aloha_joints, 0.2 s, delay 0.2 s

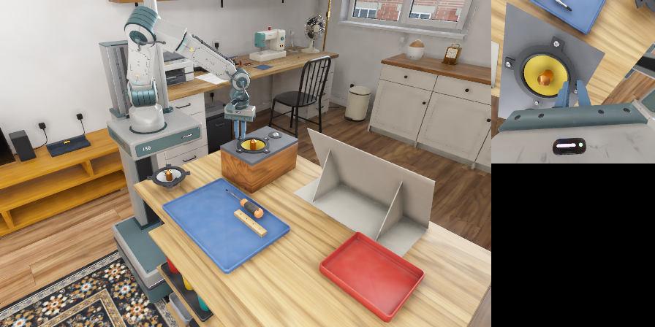R joints 21 38 63 113 -42 55 -60, 467 227 172, 0 0 -100, -84 -55 0, 15. Torso joints 554. Base. Camera 1314 -454 718, -65 54 -53, 64 77 0
[0.359, 0.672, 1.095, 1.965, -0.726, 0.955, -1.054, 0.13, 0.554, 0.000, 0.000, 0.000]

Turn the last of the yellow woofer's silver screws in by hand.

[0.416, 0.793, 1.260, 1.982, -0.872, 1.051, -1.697, 0.13, 0.554, 0.000, 0.000, 0.000]
